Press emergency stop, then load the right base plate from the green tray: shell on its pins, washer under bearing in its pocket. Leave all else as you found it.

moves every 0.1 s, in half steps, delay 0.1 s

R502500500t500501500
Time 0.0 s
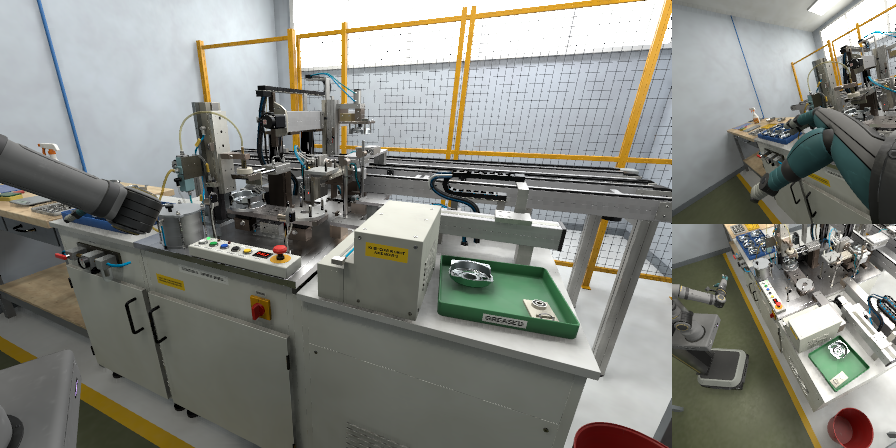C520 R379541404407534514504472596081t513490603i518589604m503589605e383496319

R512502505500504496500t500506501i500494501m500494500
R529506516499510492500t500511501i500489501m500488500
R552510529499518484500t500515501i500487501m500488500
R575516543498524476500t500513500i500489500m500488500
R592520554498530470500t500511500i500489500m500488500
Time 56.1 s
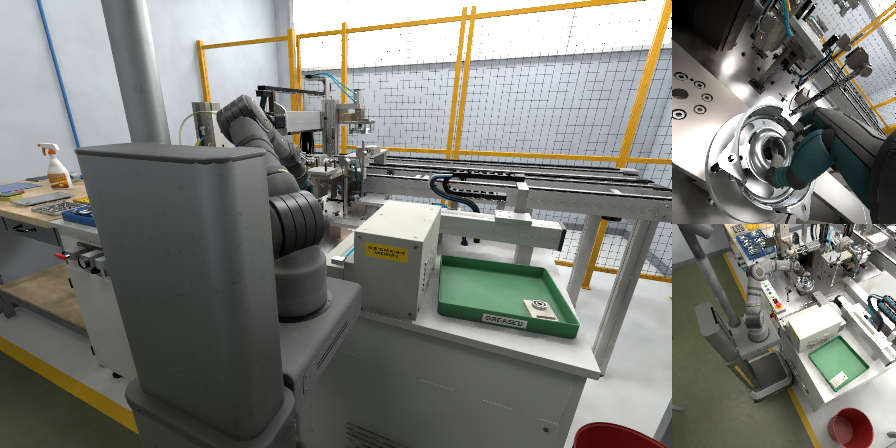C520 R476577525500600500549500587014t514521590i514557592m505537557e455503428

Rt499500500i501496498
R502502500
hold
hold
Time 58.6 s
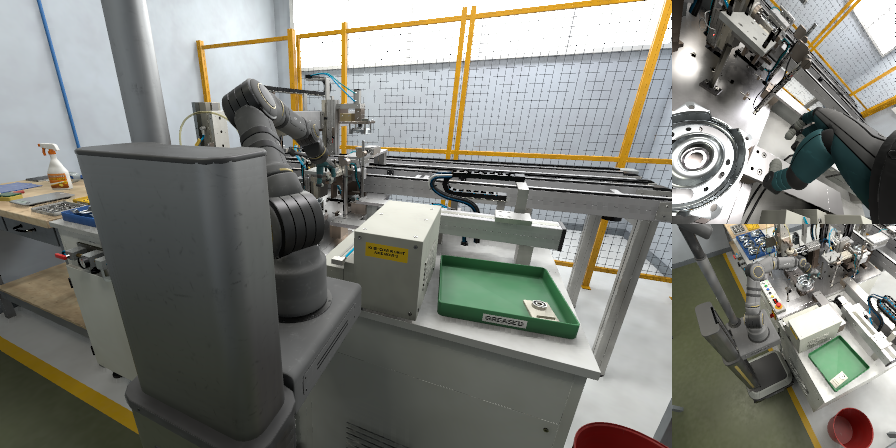C520 R500558521499600507565495576021t514516591i514562591m505537562e462495423

R646466457514538503500
R643470451514538501500
R643474443514538501500
R640478437514540501500
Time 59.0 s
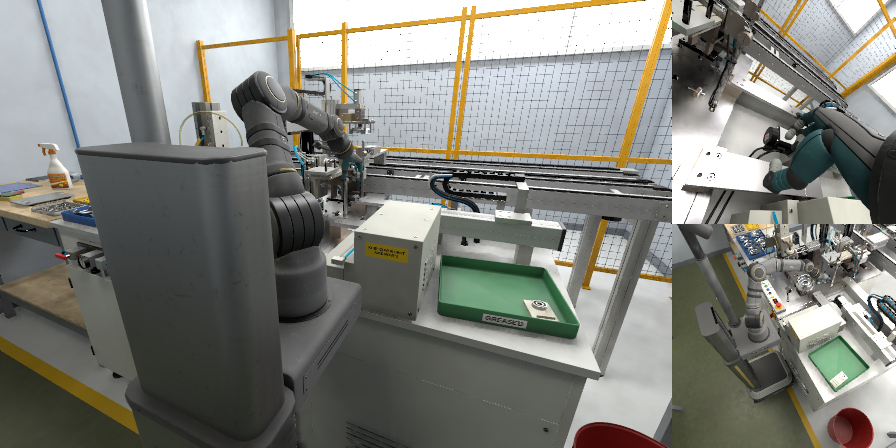C520 R522553514500599515579491561021t514516591i514562591m505537562e467492422

R640480431516540503500
R636484427516542503500
R635488423516542503500
R633490419516542503500
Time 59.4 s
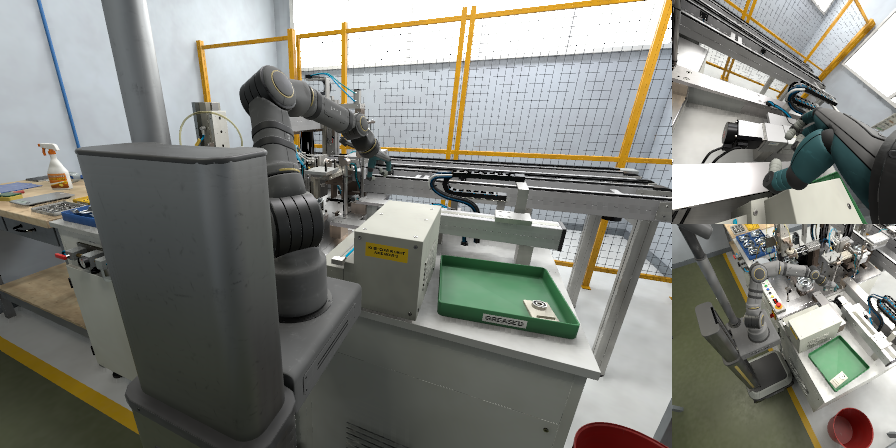C520 R543550504502597523590488542021t514516591i514562591m505537562e471490421

R631494418516542503500
R629496414516542501500
R627500412514544501500
R625502410514544501500
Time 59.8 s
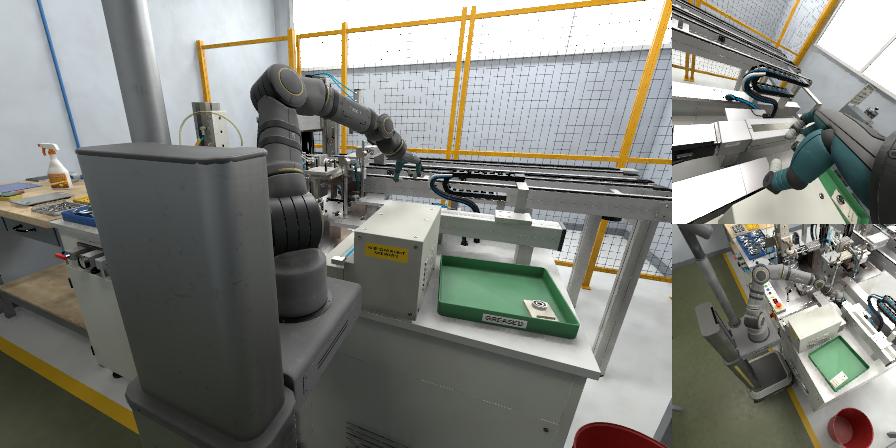C520 R563549491507595531597487519021t514516591i514562591m505537562e477490421

R622506408516544503500
R620512406516542503500
R616522402516542503500
R612532401516542503500
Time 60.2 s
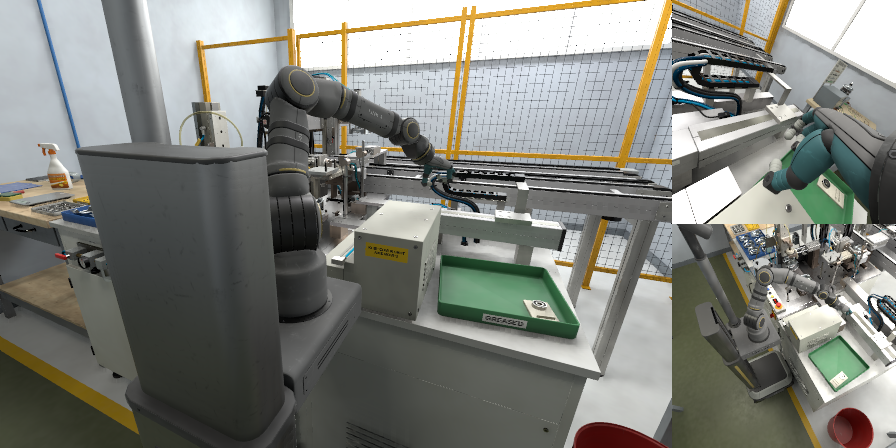C520 R582551478513592536599488496021t514516591i514562591m505537562e484491423

R608542399514540501500
R602550397514540501500
R596560398514538501500
R590568396514538501500
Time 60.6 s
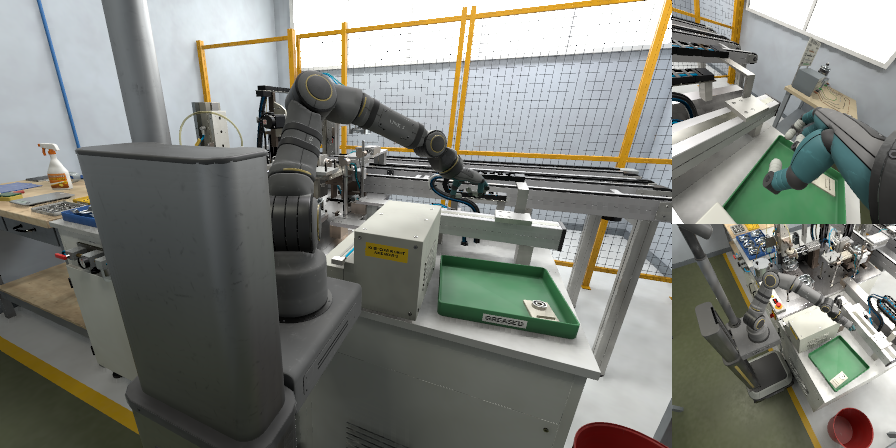C520 R599558462520590540596490474021t514516591i514562591m505537562e493493425

R584576397514536501500
R578584397512534501500
R570592397512532503500
R562598400510530501500
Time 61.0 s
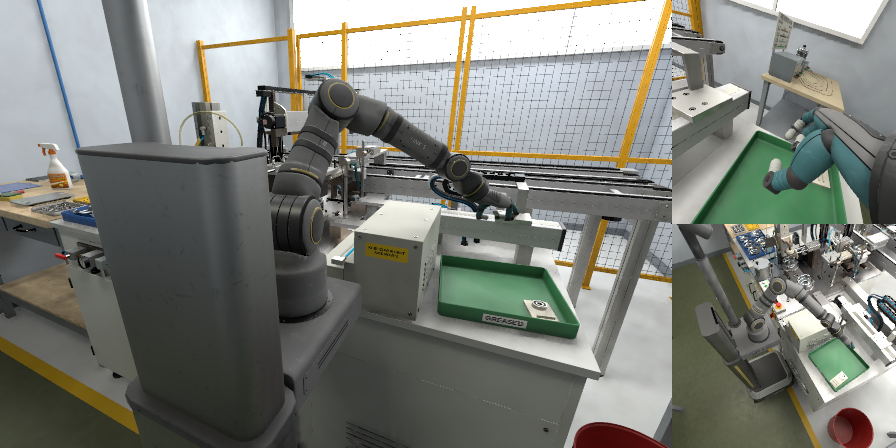C520 R611570447526587542590494456021t514516591i514562591m505537562e505497425

R554604402510528501500
R548606405510526501500
R542606409510524501500
R535600416508520501500
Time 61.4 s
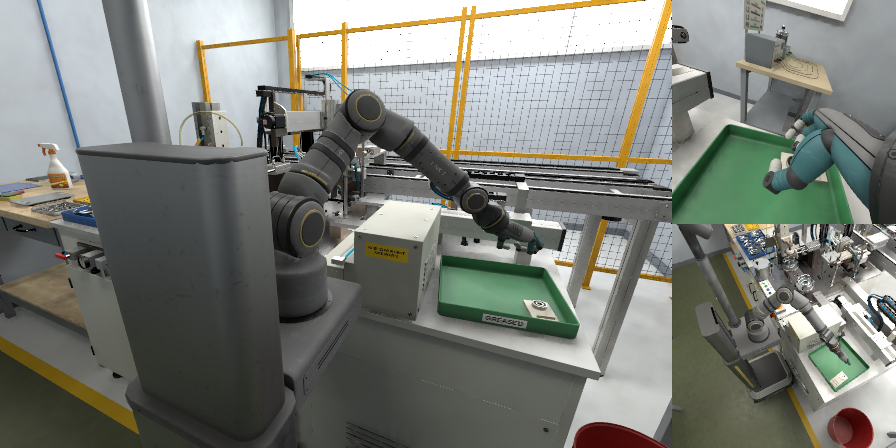C520 R620586432532585542582497443021t514516591i514562591m505537562e519503421

R528584432506516502500
R519564449506512502500
R512540467504508500500
R505520484
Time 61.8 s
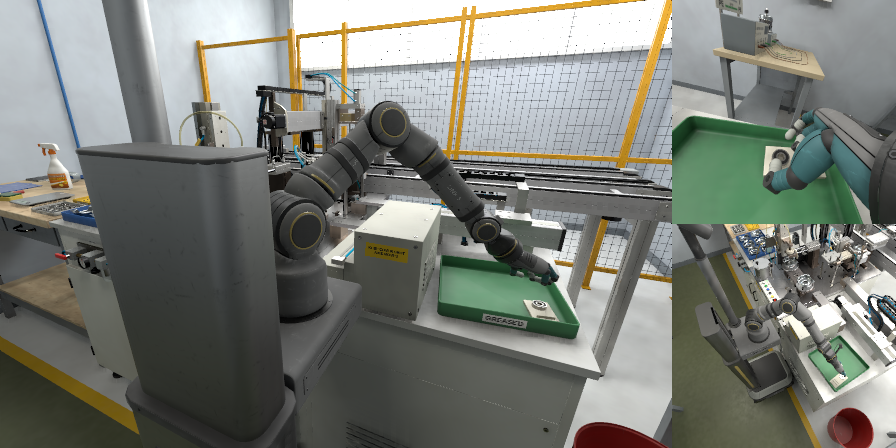C520 R623598423534584542578500437021t514516591i514562591m505537562e528507415

hold
R500502500
hold
hold
hold
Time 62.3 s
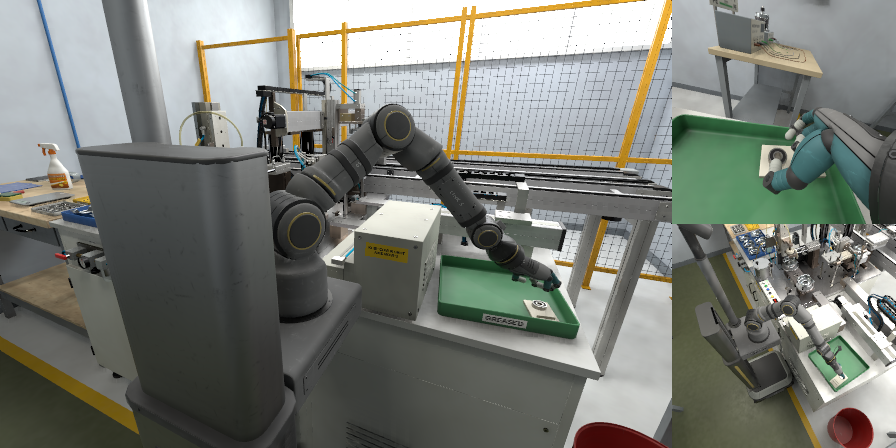C520 R624599422535584542577500437021t514516591i514562591m505537562e528508415

hold
hold
R498500502
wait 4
Rt500499503i499503505
Rt501492510i499511511
Rt502481513i499520512
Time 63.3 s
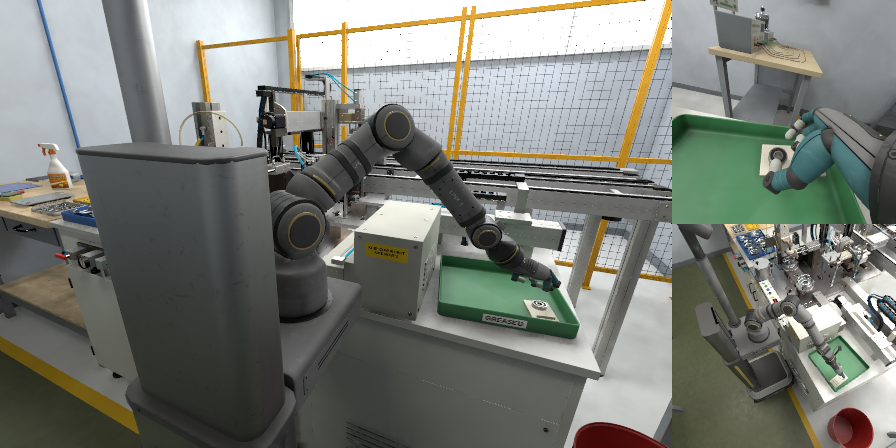C520 R624599422535584542577500437023t514515593i513565595m505537562e528508415

Rt501478509i500521506
Rt499483503i501513501
Rt498491500i501506500
Rt498495499
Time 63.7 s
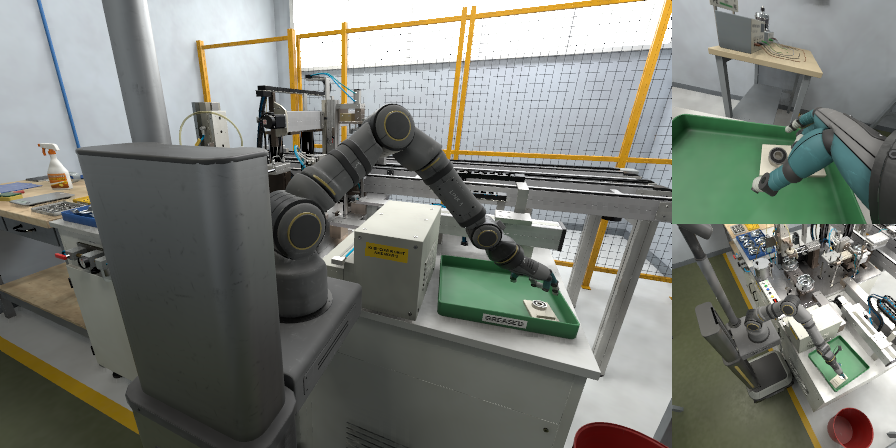C520 R624599422535584542577500437058t514492604i513588604m505537562e528508415

hold
hold
R506510496t500503501i500493502
R511520491t500509501i500487501
R517532485t500511501i500485501
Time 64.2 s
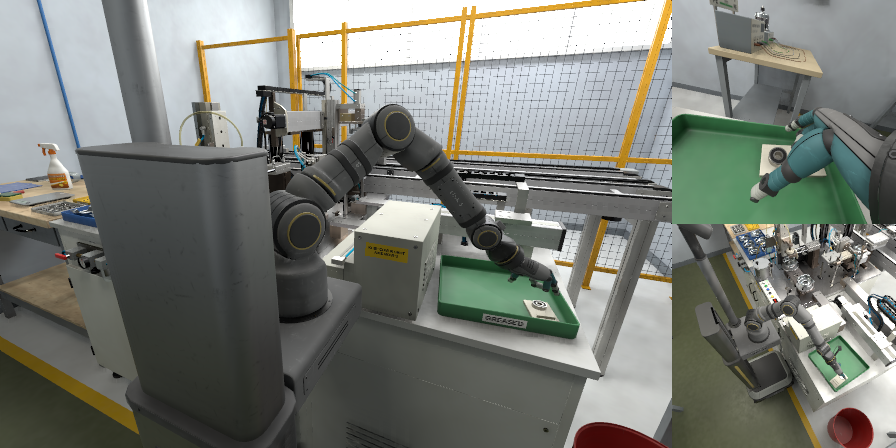C520 R624600422535584542577500437054t513493604i513582606m505537562e529508414

R519538483t500512500i500488500
R517538485t500511500i500495500
R513536489t500511500i500495500
R509530491t500505500i500496500
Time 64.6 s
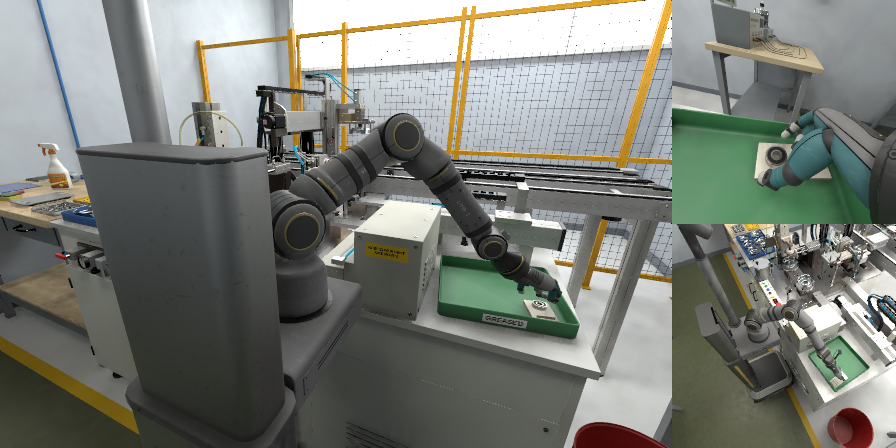C520 R627606419535584542577500437034t513507605i513571605m505537562e533513412

R506528496t500503500
Ri500498500
Rt500505500i500493500m500500499
Rt500499500i500499500m500500501
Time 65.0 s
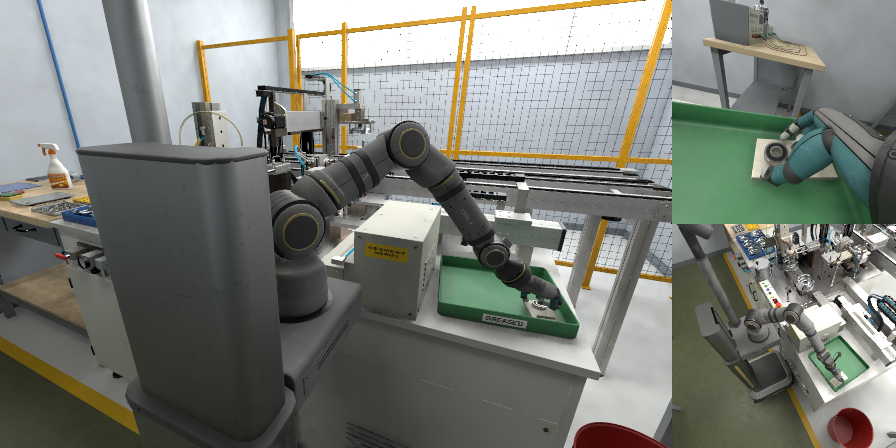C520 R628609419535584542577500437028t513511605i513566605m505537562e535515411

Rt500505500i500495500m500499500
R500500500t500502500i500498500m500500501
Rt500507500i500495500
Rt500510500i500495500
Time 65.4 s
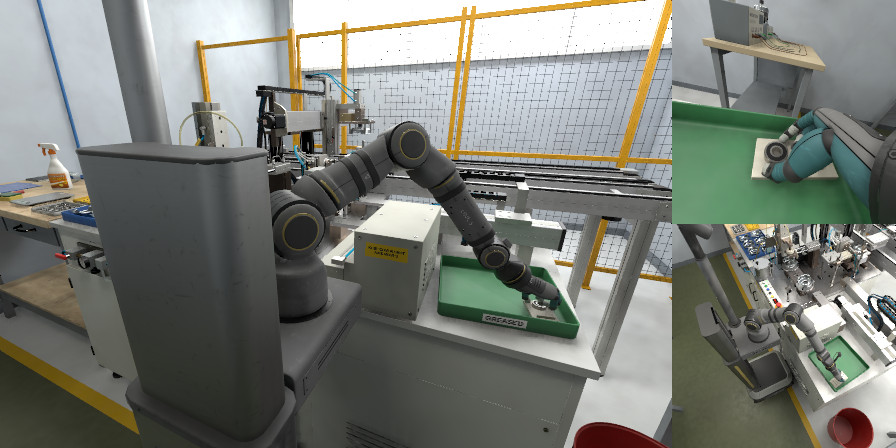C520 R628609419535584542577500437022t513515605i513562606m505537562e535515411

Rt500505500i500495500
Ri500495500
Rt500503499i500495499m500500499
Rt500508498i500492498m500500497
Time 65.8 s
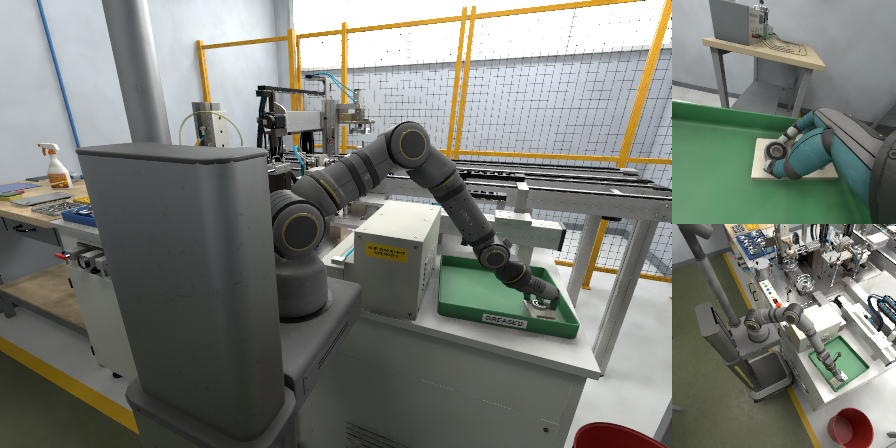C520 R628609419535584542577500437017t513518605i513559606m505537562e535515411

Ri501493498
R500498500t500505499i500496499m500500497
R500494500m500500497
R500488500
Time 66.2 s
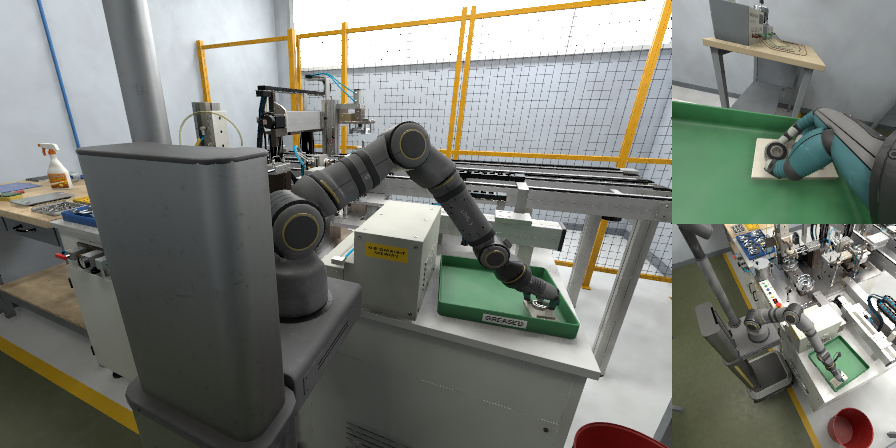C520 R628609419535584542577500437016t513519604i512559605m505537558e535515411

R500482500m500500498
R500474500
R500468500
R500474502
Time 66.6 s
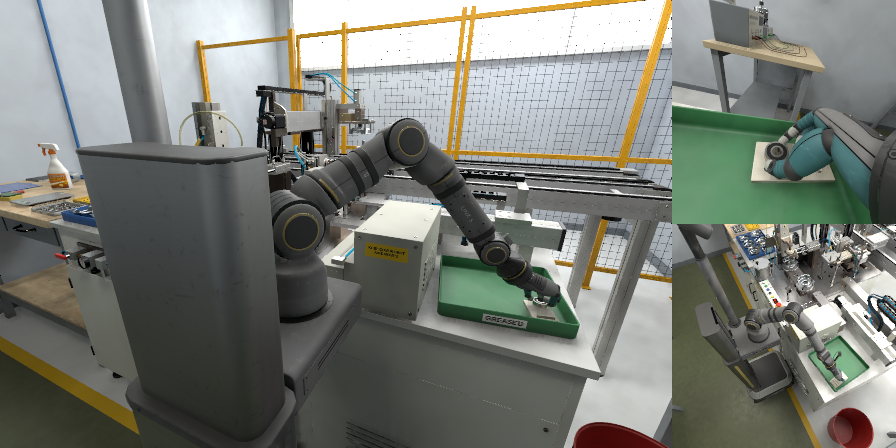C520 R628606418535584542577500437016t513519604i512559605m505537557e534513411

R500482502
hold
hold
hold
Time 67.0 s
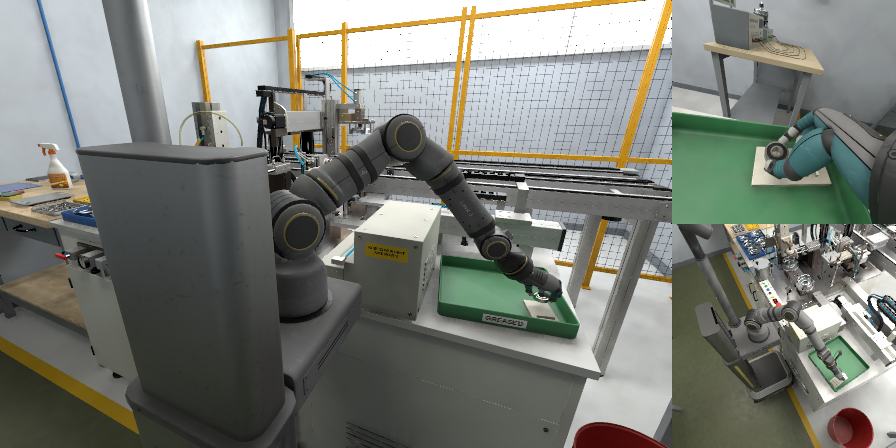C520 R628604419535584542577500437016t513519604i512559605m505537557e533512412

hold
R500476500
R496452504
R487424521500496500500
R475406544500492502500
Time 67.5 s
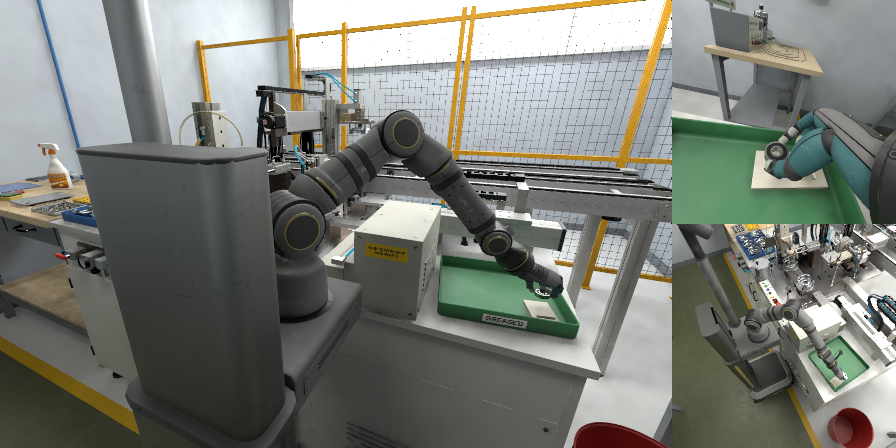C520 R627599419535584543578500437016t513519604i512559605m505537557e531509412

R460398567500486500500
R449400585500482500500i501495499
R440404598500478500500t500506499i501494499m500500499
R436406604500478500500t500507498i501492498m500500498
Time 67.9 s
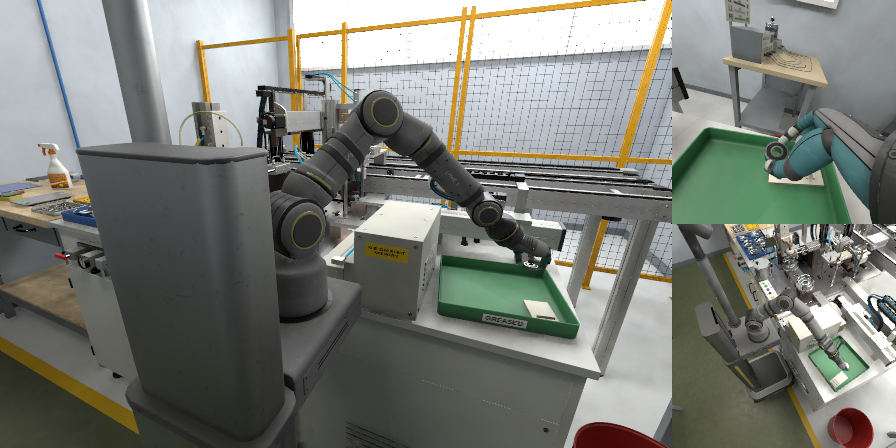C520 R620583431531583545583500444016t512519604i513559605m505537556e519500417

R435408606500478502500t500508498m500500498
R435410606500476502500t501509498i502490498m500500498
R431414607500476502500t501510498m500501498
R427418607500476500500t501509498i501492498
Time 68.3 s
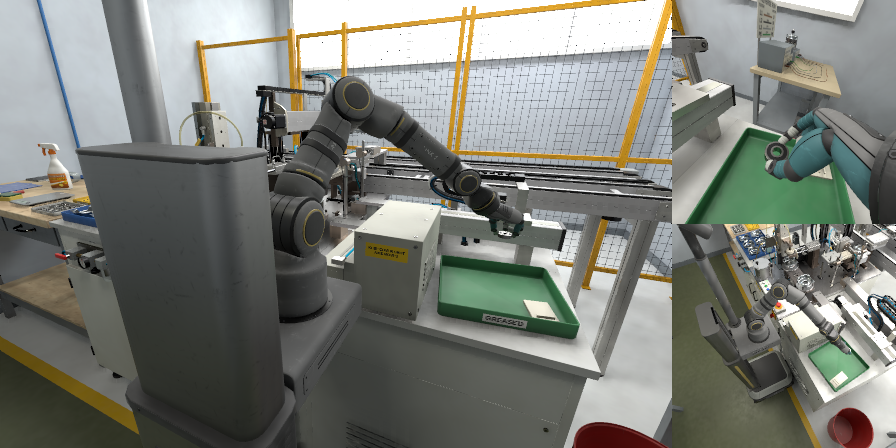C520 R610569447525584549589500454016t512519604i513558605m505537554e506494421

R419424607500474500500t501505499i500495499
R413432606500474500500t501504500i500496499m500500501
R406440604500472500500m500499502
R400450605500472500500
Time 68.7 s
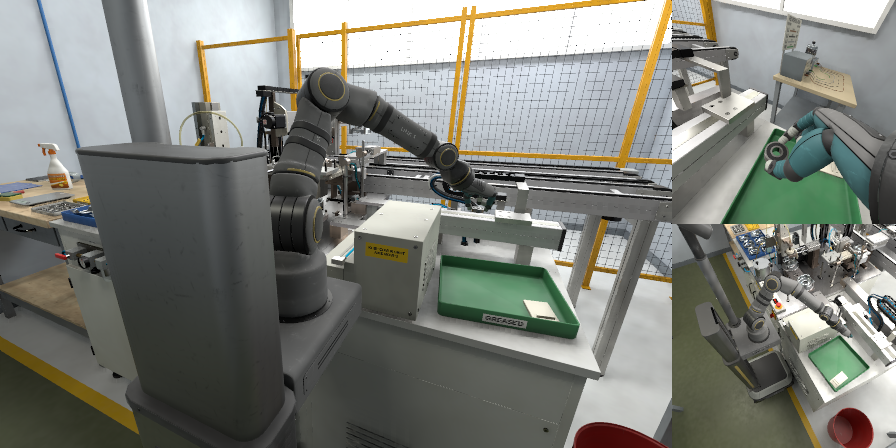C520 R596558464518584552594500467017t512518604i513558605m505538554e494491421

R394458603500472500500m500499502
R390466601500470500500
R386474597500470500500e439492492
R384482596500470500500
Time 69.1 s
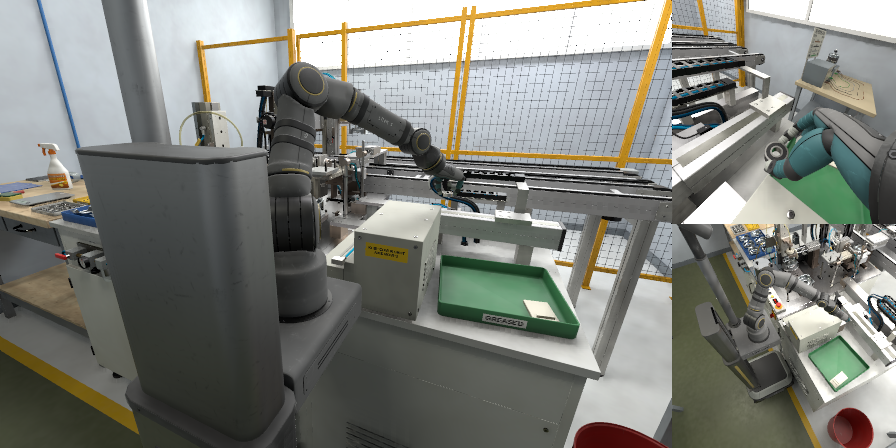C520 R579552479510584554598500482016t512519605i513558605m505537556e484489420

R380490592500470500500
R377496590500470502500
R373500586500470502500
R373502582500470502500
